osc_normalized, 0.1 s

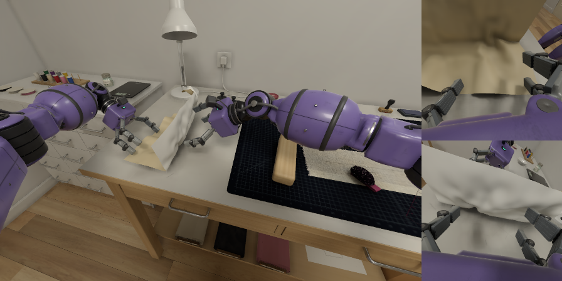R 651 212 88, 11 84 -53, 98 0 21, 128. L 625 384 25, -10 -80 -59, -99 1 16, 128. Camera 197 23 429, 75 21 -63, 26 -96 0

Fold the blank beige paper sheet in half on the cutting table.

[-0.003, 0.051, 0.003, -0.002, -0.015, 0.033, -1.00, -0.008, 0.003, -0.019, 0.000, 0.000, 0.000, -0.99]
